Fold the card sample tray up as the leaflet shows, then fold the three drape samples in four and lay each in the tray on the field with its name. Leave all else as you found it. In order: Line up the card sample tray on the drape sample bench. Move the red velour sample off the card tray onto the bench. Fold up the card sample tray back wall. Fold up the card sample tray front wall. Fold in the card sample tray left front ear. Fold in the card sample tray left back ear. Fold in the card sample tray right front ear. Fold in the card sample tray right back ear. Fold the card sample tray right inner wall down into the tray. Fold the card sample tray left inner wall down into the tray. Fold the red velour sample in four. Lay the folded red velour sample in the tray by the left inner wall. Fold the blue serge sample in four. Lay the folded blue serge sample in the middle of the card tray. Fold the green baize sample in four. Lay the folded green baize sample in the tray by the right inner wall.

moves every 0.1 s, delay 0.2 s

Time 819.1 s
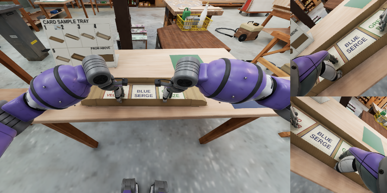C551 R528598320499595469505531595036t525561613i522606624m504619622r488607622e598546283 L469598323498595470495470405043t519450620i521394624m505390624r488393621e403561281

hold
Lt502488493
Lt503486491
R501509500495500500500 L500510499495500500500
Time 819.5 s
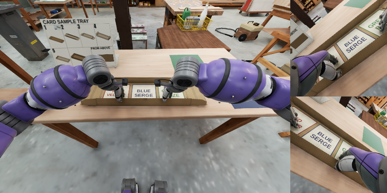C551 R528598320499595469505531595032t525564610i522606624m504617622r488607622e598546283 L469599323498595469495469405038t520446619i521394624m506393625r488393621e403561281

R501511499497500500500 L500511498498500499500
R501512498499500500500 L500512497500500499500
R501513497501501500500 L500513497500500500500
R501512498500501500500 L500513498500500500500
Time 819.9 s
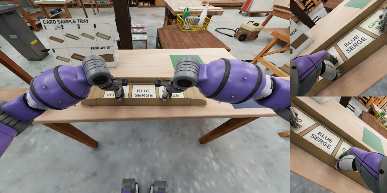C551 R528599320499596472504528596030t526566609i522606624m504617623r488607622e598546282 L469599323499596472495472404034t521443617i521394624m505393625r488393621e401562279

R501511499
hold
R501510500495500500500
hold
